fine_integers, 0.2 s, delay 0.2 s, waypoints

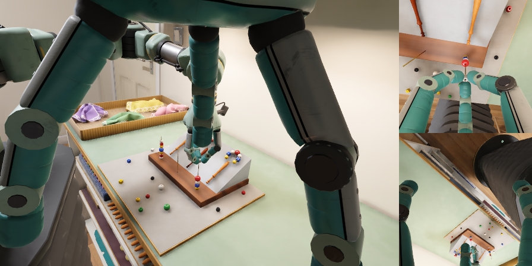R 330 -171 360, 0 0 -100, -57 82 0, 142, tips 0 -82 147, 71 41 147, -71 41 147. L 478 234 133, 0 0 -100, 88 -48 0, 7, tips 0 12 146, 10 -6 146, -9 -6 146. Base. Camera 299 -282 448, 29 87 -41, 95 -29 7
32981,-17092,36031,9450,-29942,-53,14210,0,-8181,14668,7074,4075,14674,-7075,4074,14674,47757,23375,13318,-27015,-15965,-14,685,0,1175,14600,1000,-558,14594,-945,-579,14613,0,0,0

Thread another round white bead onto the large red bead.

32968,-17076,36035,9295,-30011,-70,14210,0,-8180,14669,7073,4070,14675,-7073,4070,14675,47608,23290,12775,-26956,-16097,3,0,0,998,14556,727,-412,14469,-693,-400,14466,16,0,1
